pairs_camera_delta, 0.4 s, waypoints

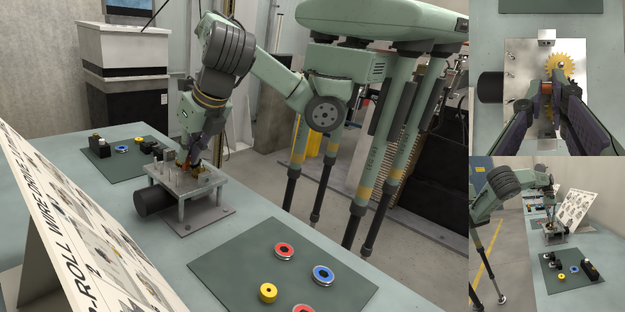R -100 -5 606, -37 65 66, 74 -23 63, 11. Base. Camera 390, 9 -90 -43

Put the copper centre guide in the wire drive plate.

position x=+0 y=+2 z=+1 rotation rx=+0.0 ry=-0.6 rz=-0.5 grip=+10 | base forward=+0 left=+0 turn_left=+0.0
